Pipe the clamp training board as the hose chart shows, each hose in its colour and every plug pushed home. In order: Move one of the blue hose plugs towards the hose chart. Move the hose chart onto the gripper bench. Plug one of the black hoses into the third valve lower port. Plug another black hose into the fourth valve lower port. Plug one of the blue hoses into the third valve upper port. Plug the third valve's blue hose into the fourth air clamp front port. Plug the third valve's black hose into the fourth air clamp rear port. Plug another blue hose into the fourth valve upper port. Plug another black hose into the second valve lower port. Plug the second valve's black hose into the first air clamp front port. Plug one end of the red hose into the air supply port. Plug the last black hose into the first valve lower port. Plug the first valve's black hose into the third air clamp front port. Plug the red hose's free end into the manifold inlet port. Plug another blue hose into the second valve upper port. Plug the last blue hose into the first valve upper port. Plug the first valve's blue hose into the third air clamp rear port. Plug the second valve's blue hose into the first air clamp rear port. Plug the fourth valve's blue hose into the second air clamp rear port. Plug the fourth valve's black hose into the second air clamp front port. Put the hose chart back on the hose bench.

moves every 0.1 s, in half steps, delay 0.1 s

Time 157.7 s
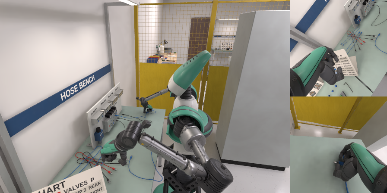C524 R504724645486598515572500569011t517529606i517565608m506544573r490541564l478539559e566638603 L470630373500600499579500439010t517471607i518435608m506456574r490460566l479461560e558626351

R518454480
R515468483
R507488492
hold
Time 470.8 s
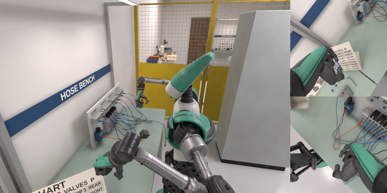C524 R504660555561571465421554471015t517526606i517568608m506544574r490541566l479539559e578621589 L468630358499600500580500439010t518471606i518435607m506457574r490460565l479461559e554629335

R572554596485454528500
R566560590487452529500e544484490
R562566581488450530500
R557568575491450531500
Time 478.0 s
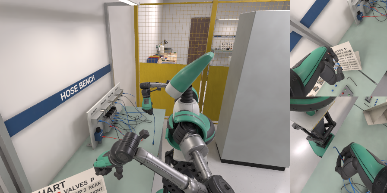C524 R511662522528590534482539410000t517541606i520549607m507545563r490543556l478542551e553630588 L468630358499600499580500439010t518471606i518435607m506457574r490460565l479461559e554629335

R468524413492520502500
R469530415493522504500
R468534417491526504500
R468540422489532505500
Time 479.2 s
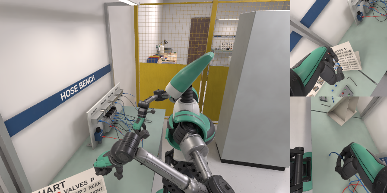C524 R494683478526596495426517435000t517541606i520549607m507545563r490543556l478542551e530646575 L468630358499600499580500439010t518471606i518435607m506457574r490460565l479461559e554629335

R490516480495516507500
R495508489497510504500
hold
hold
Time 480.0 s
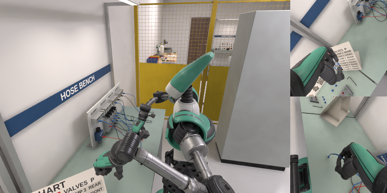C524 R493685475523597491420513441000t517541606i520549607m507545563r490543556l478542551e530648573 L468630358499600499580500439010t518471606i518435607m506457574r490460565l479461559e554629335

hold
hold
hold
hold
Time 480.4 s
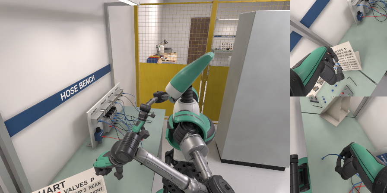C524 R493686476523597491420513441000t517541606i520549607m507545563r490543556l478542551e530648574 L468630358499600499580500439010t518471606i518435607m506457574r490460565l479461559e554629335

hold
R496502491499504503500
R491504482497510504500
R487510469495516504500
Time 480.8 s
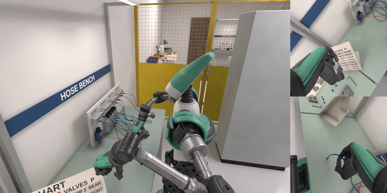C524 R492686474522597489418512443000t517541606i520549607m507545563r490543556l478542551e529649573 L468630358499600499580500439010t518471606i518435607m506457574r490460565l479461559e554629335

R480514459496522506500
R475520450497524508500
R474524446497524508500
R473530449497522508500
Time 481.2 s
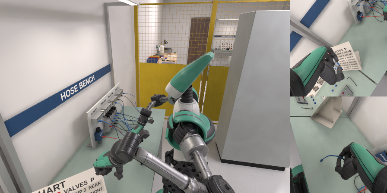C524 R487690465515598484410507457000t517541606i520549607m507545563r490543556l478542551e524655565 L468630358499600499580500439010t518471606i518435607m506457574r490460565l479461559e554629335

R475538454497520508500
R478546460497518508500e487530460
R480552463497516508500e491530464
R484556468498514505500e498530468
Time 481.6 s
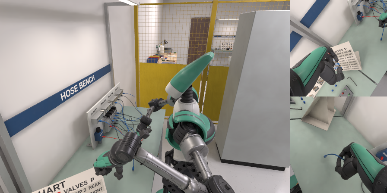C524 R481699456509598481405502469000t517541606i520549607m507545563r490543556l478542551e520661556 L468630358499600499580500439010t518471606i518435607m506457574r490460565l479461559e554629335

R487560473498512505500
R489560478500510504500
R493564481499506503500
R496564487499504503500
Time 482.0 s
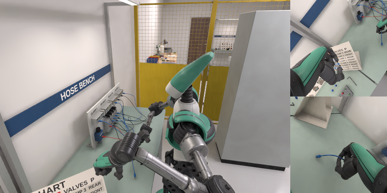C524 R479711451505598480403500475000t517541606i520549607m507545563r490543556l478542551e522668551 L468630358499600499580500439010t518471606i518435607m506457574r490460565l479461559e554629335

R496566493
R498558496500502500500e509516491
R499548498500502500500e505510493
R497534499
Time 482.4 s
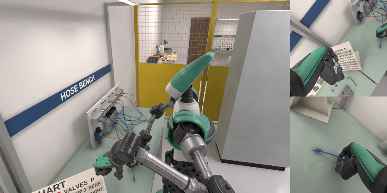C524 R478723450505598480403500476000t517541606i520549607m507545563r490543556l478542551e524671548 L468630358499600499580500439010t518471606i518435607m506457574r490460565l479461559e554629335

R500522500
R500510500t503514490i503489490m500500502r500499502l500499501
Rt501501498i500502497m500500504r500498506l501499503
Rt501493500i499512500m500497508r500497507l501497506
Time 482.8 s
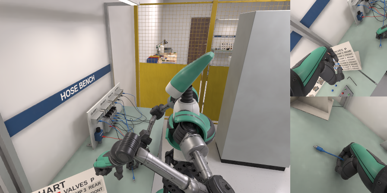C524 R478727450504598479403499477000t517541605i520550606m507545565r490541558l478541552e524672548 L468630358499600499580500439010t518471606i518435607m506457574r490460565l479461559e554629335

Rt500491501i498512501m499499509r500499507l501498507
Ri498511502m499500508
Ri499507501m499501506r500500502
Rt500499500m500501504r500500502l500500501
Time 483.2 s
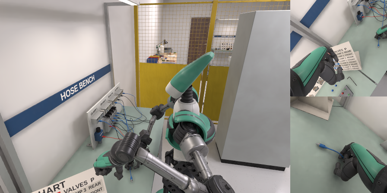C524 R478727450504598479403499477006t517532606i518564608m506544575r490540565l479539559e524672548 L468630358499600499580500439010t518471606i518435607m506457574r490460565l479461559e554629335

Rt500496500i499505500
Rt500494501i499506500
hold
Rt500498500m500500499
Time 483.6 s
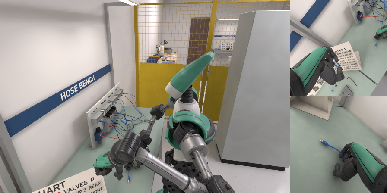C524 R478726450504598479403499477015t517527607i517570608m506544577r490540566l479539559e524672548 L468630358499600499580500439010t518471606i518435607m506457574r490460565l479461559e554629335

R500498500i500501499
R500486500i500499499
R501472497t500501500i500498500m500499498
R504460485t500502499i500498499r500500499
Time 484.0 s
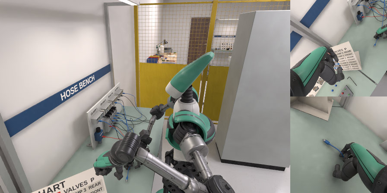C524 R478724450504598479403499477015t517527607i517570608m506544575r490540566l479539559e524672548 L468630358499600499580500439010t518471606i518435607m506457574r490460565l479461559e554629335

R507454470t501506498i501495498m500500497r500500498l500501498
R509460455t500501500i500496500m500500499r499500500l500500501
R511470450t500503499i501495499m500500499r500500499l500500499
R510484457t500497501i500499501m500500501r500500501l500500501e482502462
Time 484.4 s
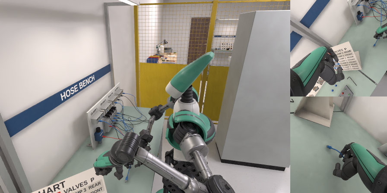C524 R480716442504598480403499477009t517530606i518565607m506544573r490540565l479539559e520672542 L468630358499600499580500439010t518471606i518435607m506457574r490460565l479461559e554629335

R509492469t500501500i500497499
R506498481t500498501i500501501
Rm500500501
hold
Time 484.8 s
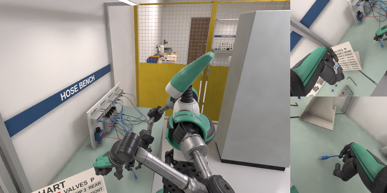C524 R481715438504598479403499477010t517529606i518565608m506544574r490540566l478539559e519672538 L468630358499600499580500439010t518471606i518435607m506457574r490460565l479461559e554629335

Rm500500501
R500500500m500500501
Ri500499499
hold
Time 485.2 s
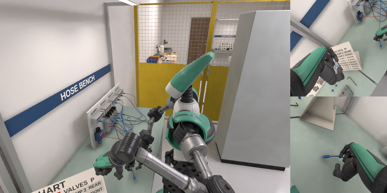C524 R481715438504598479403499477011t517529606i518566608m506544574r490540566l478539559e519672538 L468630358499600499580500439010t518471606i518435607m506457574r490460565l479461559e554629335

hold
R497508499t500498500i500501499
R495518498t500497500i500503499
R492524497t499492500i498509499
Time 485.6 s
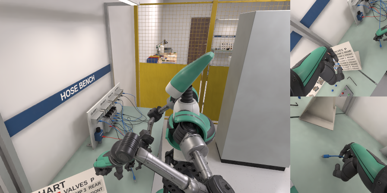C524 R480717438504598479403499477013t517527606i517567607m506544574r490540566l478539559e519673538 L468630358499600499580500439010t518471606i518435607m506457574r490460565l479461559e554629335

R492524497t500497500i499505500
R492518497t499494500i498508499m499499501
R495512498t498491503i498509503m499500500
R495506498t497489506i498509507m500500499
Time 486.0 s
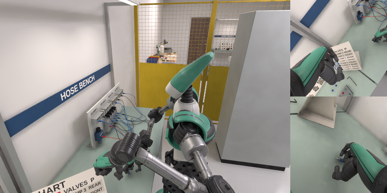C524 R479721438504598480403499477026t516519607i516577608m506543575r490540566l478539559e520674537 L468630358499600499580500439010t518471606i518435607m506457574r490460565l479461559e554629335

R498500501t498492505
R503486501
R505472502t501502497i501497495
R505466502t501504498i501497499
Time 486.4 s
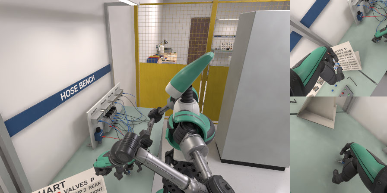C524 R479718438504598479403499477035t515512611i515581613m506544574r490540566l478539559e519673537 L468630358499600499580500439010t518471606i518435607m506457574r490460565l479461559e554629335

R506468504t501510498i501491499m500500498r500500498l501500498e490488507
R508476503t501503497i501496497m500500501r499500500l501500500
R508488503t501506497i501495496m500500501r500500501
Rt500499501i500501500m500500501r500500501l500500501
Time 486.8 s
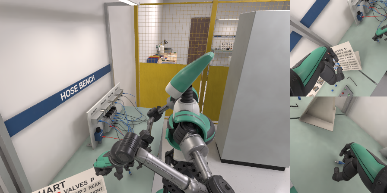C524 R481714438504598479403499477025t516519608i516574608m506543574r490540566l479539559e518672538 L468630358499600499580500439010t518471606i518435607m506457574r490460565l479461559e554629335

Rt501512496i502489495m500500497r500501498l500500498
Rt501502499i501494499m500501500r500501500l500500501
Rt501506498i501494499m500500501r500500501l500500501
Rt500500501i500498502
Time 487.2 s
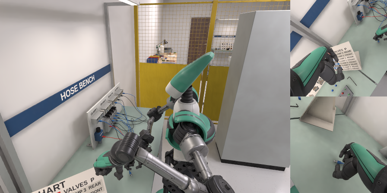C524 R481714438504598480403499477015t517525606i517567607m506544574r490541566l479539559e518672538 L468630358499600499580500439010t518471606i518435607m506457574r490460565l479461559e554629335

Rt500501500
Rt500501500
Rt500501499i500497499m500500499r500500499
Rt501505498i501494497m500500497r500500497l500500498
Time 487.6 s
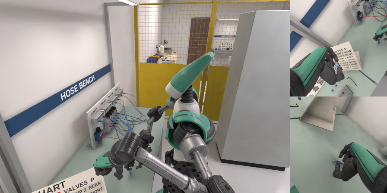C524 R481714438504598480403499477012t517527606i517565608m506543574r490540566l479539560e518672538 L468630358499600499580500439010t518471606i518435607m506457574r490460565l479461559e554629335

Rt501500500i500499500m500501500r500500499l501500500
Rt501501501i500502501m500500501r500500501
Rl500500501
hold
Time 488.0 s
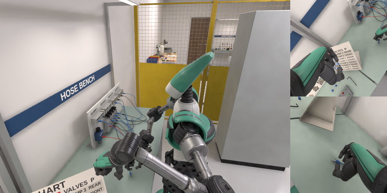C524 R481714438504598480403499477010t518529607i518565608m506544574r490540566l479539560e518672538 L468630358499600499580500439010t518471606i518435607m506457574r490460565l479461559e554629335

hold
hold
hold
hold
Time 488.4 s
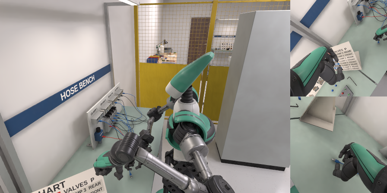C524 R481714438504598479403499477010t518529607i518565608m506543574r490540566l478539560e518672538 L468630358499600499580500439010t518471606i518435607m506457574r490460565l479461559e554629335

R490520503500496500500
R478540504500490500500
R472552507500488500500
R474548506500488500500
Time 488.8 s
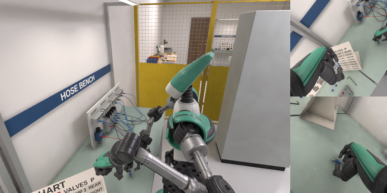C524 R477720439505598480404499472010t518529607i518565608m506543574r490540566l478539560e519672539 L468630358499600499580500439010t518471606i518435607m506457574r490460565l479461559e554629335

R484540503
R494530501
R502518499
R502512499
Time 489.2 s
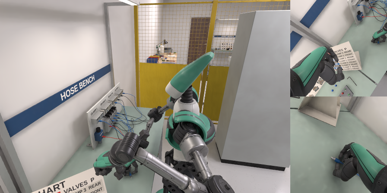C524 R475727439506598480405500468010t518529607i518565608m506543574r490540566l478539560e520673539 L468630358499600499580500439010t518471606i518435607m506457574r490460565l479461559e554629335

hold
hold
Rt500503500i500497500
Rt499505500i500495500
Ri500495500
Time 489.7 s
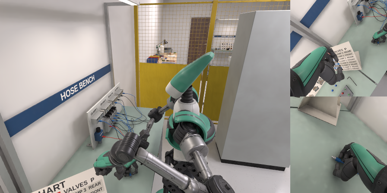C524 R475727439506598480405500469006t518532606i518562608m506543574r490540566l478539560e520673539 L468630358499600499580500439010t518471606i518435607m506457574r490460565l479461559e554629335

Ri501495500
Ri501495500
R499492503i500499500
R501482502t501504497i501494496m500500499r500500499l501500499e491488504
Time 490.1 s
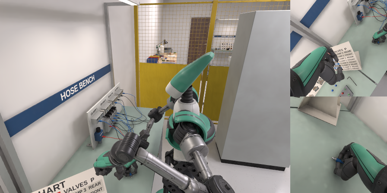C524 R475727439506598480405500469002t517534607i519558608m506543574r490540566l478539560e520673539 L468630358499600499580500439010t518471606i518435607m506457574r490460565l479461559e554629335

R500462500t502512492i502487491m500500497r500500497l501500497
R502448499t502515491i503485490
R500434500t501510495i499491495m500500497r500500497l501500497
R502432499t502508497i496493497m500500497r500500497l501500497
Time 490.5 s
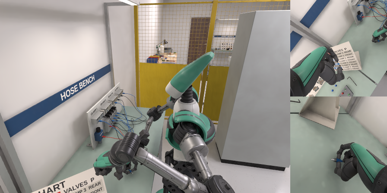C524 R475718439506598480405499469000t516536605i520556606m506543571r490540563l479539557e517670540 L468630358499600499580500439010t518471606i518435607m506457574r490460565l479461559e554629335

R500452500i500492497m500500497r500500497
Rm500500497r500500497l500500498
Rm500500497r500500497l500500498
Rm500500497l500500498
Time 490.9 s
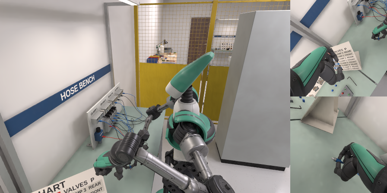C524 R475712439506598480405499469000t517535606i519556607m506544566r490540559l479539553e516668540 L468630358499600499580500439010t518471606i518435607m506457574r490460565l479461559e554629335

hold
R501498502m500501497r500501498l500501499
R501488511500502496500
R502474521499504489500
R503458534497508481500m500501499r499501499l500501499e495480527
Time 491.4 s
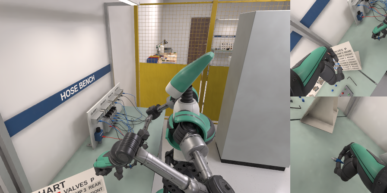C524 R476709441509598480405503470000t517535606i519556607m506544563r491541557l479540552e516668542 L468630358499600499580500439010t518471606i518435607m506457574r490460565l479461559e554629335

R507448546498512477500e496474533
R508436558498514472500t502509495r499502499l500501499
R507428570498516468500t502511494i502490494
R510424575499518467500t503513493i503488493
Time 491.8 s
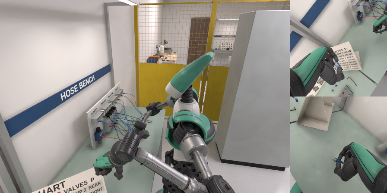C524 R478697452524594476404520479001t518535606i519556607m506545562r490542556l478542551e516662549 L468630358499600500580500439010t518471606i518435607m506457574r490460565l479461559e554629335

R510424575501518466500t503515491i503486491
R511424577502520468500t503517490i504485490
R511428581502524468500t502519489i504483489
R511432586503526470500
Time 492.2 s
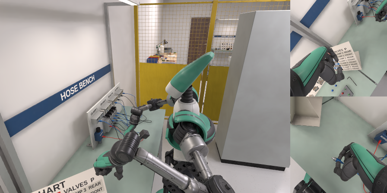C524 R481681468540587471409540493000t518536605i519556607m506545562r490543556l478542551e518656558 L468630358499600500580500439010t518471606i518435607m506457574r490460565l479461559e554629335

R510436589504528471500t502518489e518464545
R506442593504534476500i504483488
R499446598505538478500e529454555
R494452601505544482500e538446559
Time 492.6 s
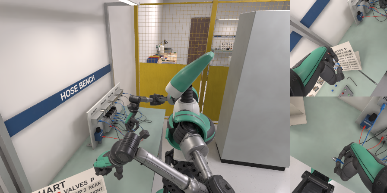C524 R482669486547580462418555515000t518536606i519556608m506545562r490543556l478542551e523649568 L468630358499600499580500439010t518471606i518435607m506457574r490460565l479461559e554629335

R487454600505550488500e542452555
R479462597504552494500e543466543
R473474591505554497500e542476535
R466484586506554499500t502516490i504484489
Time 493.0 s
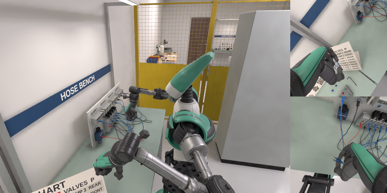C524 R478662505535579449432558544000t518536606i519556608m506545562r490543556l478542551e532641577 L468630358499600499580500439010t518471606i518435607m506457574r490460565l479461559e554629335

R461492579505554502500t501513493i503487492
R458502574506554504500t501509495i502490494r500501499
R455504571507554505500t501507496i502492495
R450506567508552507500t501508496i502491495
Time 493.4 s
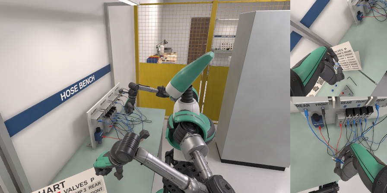C524 R468661520512581443452555569000t518535606i519556608m506545562r490543555l478542551e537639580 L468630358499600499580500439010t518471606i518435607m506457574r490460565l479461559e554629335

R446508562511552508500i502492496
R444512559512554510500t501510495i501490495
R442514555512554510500t501512493i501489493
R441518551514552511500t502514492i503487491
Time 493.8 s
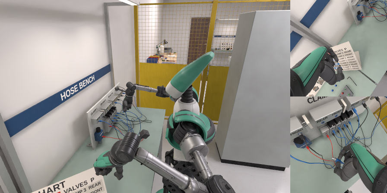C524 R456663533486585449479547585000t518535606i519556608m506545562r490543555l478542551e535639580 L468630358499600499580500439010t518471606i518435607m506457574r490460565l479461559e554629335

R435518545516550514500t502516491i503485490
R431520536520548517500t502518490i504484489
R431520527520546519500t502518489i504483488
R436518516521542516500e453502467
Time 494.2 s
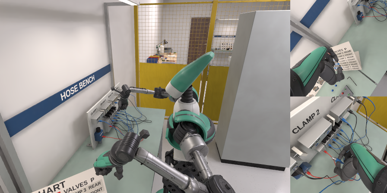C524 R441668542463587469505536593000t518536605i519556607m506545562r490543555l478542551e528641575 L468630358499600499580500439010t518471606i518435607m506457574r490460565l479461559e554629335

R446516509520534514500
R460510504518524514500
R471506501514516511500
R485502501508510507500t502516490i504484489
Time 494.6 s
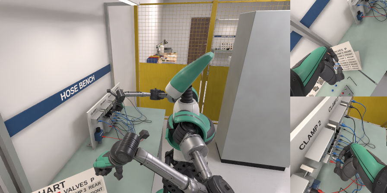C524 R432670544451586487521526594000t518536605i519556607m506545562r490543555l478542551e521641569 L468630358499600499580500439010t518471606i518435607m506457574r490460565l479461559e554629335

Rt501512493i503488492
Rt500507496i501492495m500500499l500501499
hold
hold
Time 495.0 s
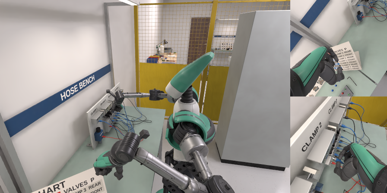C524 R431670544450586489522525594001t518535605i519556607m506545562r490543555l478543550e520641569 L468630358499600499580500439010t518471606i518435607m506457574r490460565l479461559e554629335

Rm500500501l500499501
hold
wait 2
R496500500
R490500498
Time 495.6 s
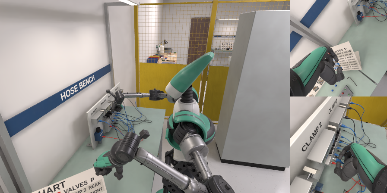C524 R431670544450586489522525594001t518535605i519556607m506545562r490543555l477542551e520641568 L468630358499600499580500439010t518471606i518435607m506457574r490460565l479461559e554629335

R488500499
R491500500500498500500
R492500502
R492500502
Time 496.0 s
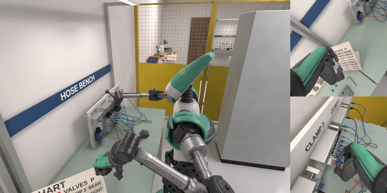C524 R429670544450586489521525595001t518535605i519556607m506545562r490543555l477542551e519641567 L468630358499600499580500439010t518471606i518435607m506457574r490460565l479461559e554629335

R492500502
R492498502
R492498502
R494498501
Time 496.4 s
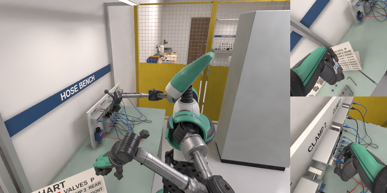C524 R427671545450586489521525595001t518535605i519556607m506545563r490543555l477542551e518641566 L468630358499600499580500439010t518471606i518435607m506457574r490460565l479461559e554629335

R494496501
R496494502
R496492502t501509496i502491495r500500501l501500500
R497492504t501511495i502489493
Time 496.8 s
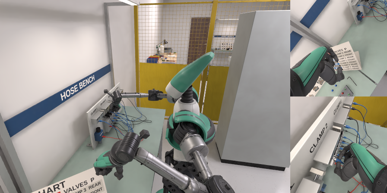C524 R427670545450586489521525594001t518535605i519557607m506545563r490543555l478542551e518641566 L468630358499600499580500439010t518471606i518435607m506457574r490460565l479461559e554629335

R495492504t502513494i503487492
R494492505t502515492i503485490
Rt503516491i504484489
Rt503518489i504482487
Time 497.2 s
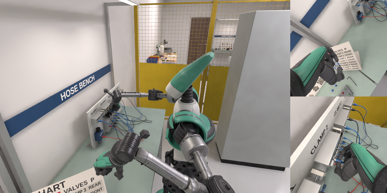C524 R426669546450586489521525595000t517536606i519557608m506545563r490543556l478542551e517640566 L468630358499600499580500439010t518471606i518435607m506457574r490460565l479461559e554629335

hold
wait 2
R492498502
R488498503
R488498503
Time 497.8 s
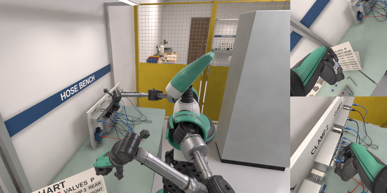C524 R426669546450586489521525595000t516536605i519557608m506545563r490543556l478542551e517640566 L468630358499600499580500439010t518471606i518435607m506457574r490460565l479461559e554629335

R490498503
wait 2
R490498503
R488498503
R486498503
